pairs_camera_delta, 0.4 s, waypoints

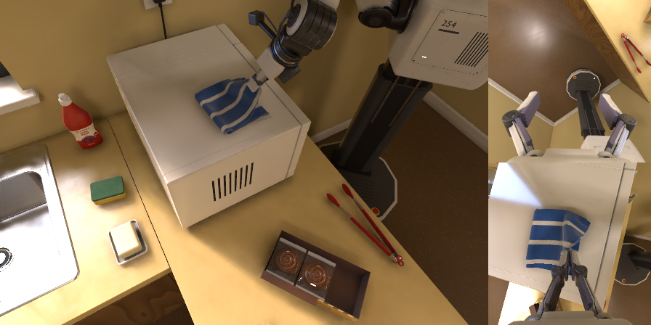R 27 -187 708, -41 24 88, 70 -54 47, 3. L 750 28 546, -4 55 84, -96 -24 12, 96. Camera 844, 4 -55 -84

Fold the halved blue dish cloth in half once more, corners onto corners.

R: position x=-38 y=+8 z=-66 rotation rx=-0.3 ry=+1.9 rz=+3.7 grip=-1 | L: position x=+0 y=+1 z=+0 rotation rx=+0.0 ry=-0.1 rz=+0.0
